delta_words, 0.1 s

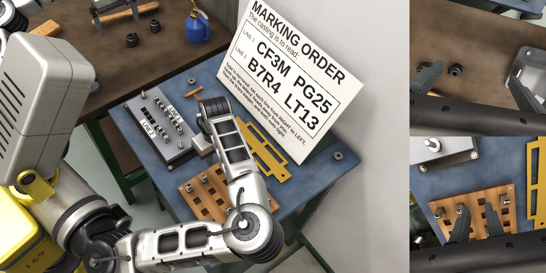R 12 840 461, -1 100 0, 83 0 56, 25. L -283 749 890, 0 100 0, -83 0 -56, 110. Base. Camera 912, -2 85 53, 100 2 0

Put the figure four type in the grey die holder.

R right 42 down 2 near 32 tipaway 0 L right 0 B500500500
